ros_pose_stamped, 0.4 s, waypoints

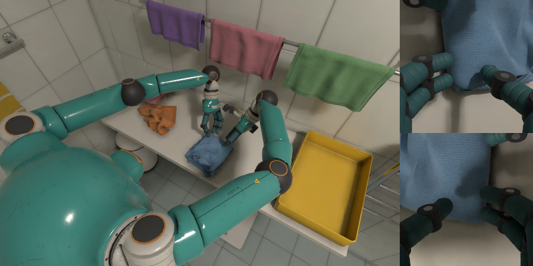R 516 -146 916, -37 34 -87, 93 10 -35, 26, tips 0 -22 146, 12 21 147, -12 21 147. L 518 -62 914, -38 -30 -88, -93 15 35, 26, tips 0 22 146, 12 -21 146, -12 -21 147. Base. Camera 24 -377 1667, 48 37 -79, 58 -81 -2
right_pose: {position: {x: 0.5158, y: -0.1458, z: 0.9157}, orientation: {x: -0.671, y: -0.694, z: 0.004, w: 0.259}}
right_gripper: {position: 0.0259}
right_thumb: {thumb_x: 0.0000, thumb_y: -0.0221, thumb_z: 0.1455}
right_index: {index_x: 0.0115, index_y: 0.0208, index_z: 0.1466}
right_middle: {middle_x: -0.0115, middle_y: 0.0209, middle_z: 0.1467}
left_pose: {position: {x: 0.5176, y: -0.0621, z: 0.9142}, orientation: {x: 0.651, y: -0.717, z: -0.017, w: 0.248}}
left_gripper: {position: 0.0262}
left_thumb: {thumb_x: 0.0000, thumb_y: 0.0224, thumb_z: 0.1456}
left_index: {index_x: 0.0115, index_y: -0.0207, index_z: 0.1463}
left_middle: {middle_x: -0.0115, middle_y: -0.0211, middle_z: 0.1466}
base: {forward: 0.0000, left: 0.0000, turn_left: 0.000}

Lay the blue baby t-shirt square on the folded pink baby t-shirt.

right_pose: {position: {x: 0.5171, y: -0.1449, z: 0.8887}, orientation: {x: -0.673, y: -0.693, z: 0.003, w: 0.259}}
right_thumb: {thumb_x: 0.0000, thumb_y: -0.0228, thumb_z: 0.1455}
right_index: {index_x: 0.0115, index_y: 0.0210, index_z: 0.1467}
right_middle: {middle_x: -0.0115, middle_y: 0.0211, middle_z: 0.1467}
left_pose: {position: {x: 0.5192, y: -0.0613, z: 0.8873}, orientation: {x: 0.652, y: -0.717, z: -0.017, w: 0.248}}
left_gripper: {position: 0.0265}
left_thumb: {thumb_x: 0.0000, thumb_y: 0.0223, thumb_z: 0.1456}
left_index: {index_x: 0.0115, index_y: -0.0210, index_z: 0.1463}
left_middle: {middle_x: -0.0115, middle_y: -0.0213, middle_z: 0.1466}
base: {forward: 0.0000, left: -0.0001, turn_left: 0.000}
